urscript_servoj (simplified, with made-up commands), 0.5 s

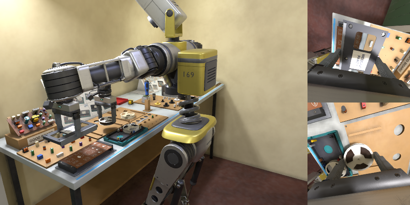R joints 88 -1 -109 83 -90 71 -5, 391 73 877, 0 0 -100, 100 0 0, 85. L joints 60 85 -71 124 82 -83 -51, 326 353 931, 0 0 -100, 100 0 0, 101. Torso joints 442. Base. Camera -421 881 1304, 52 -80 -30, -84 -54 -2
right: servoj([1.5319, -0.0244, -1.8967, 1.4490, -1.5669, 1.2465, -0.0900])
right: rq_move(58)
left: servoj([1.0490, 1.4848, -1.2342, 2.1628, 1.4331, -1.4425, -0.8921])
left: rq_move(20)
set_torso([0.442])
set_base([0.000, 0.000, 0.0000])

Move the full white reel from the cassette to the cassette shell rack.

right: servoj([1.4640, -0.0291, -1.9188, 1.2764, -1.5763, 1.2126, -0.2428])
right: rq_move(71)
left: rq_move(35)
